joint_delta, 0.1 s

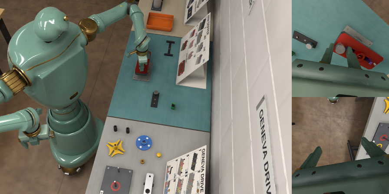R joints 140 73 -112 121 -114 125 -135, 370 -344 278, 0 0 -100, 65 76 0, 110. L joints 78 88 -72 130 123 -108 126, 338 381 138, 0 0 -100, -76 65 0, 35. Torso joints 326. Base. Camera 1026 -502 1407, -34 47 -82, 78 63 4

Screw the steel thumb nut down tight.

L488502511501497502263465 B500500500
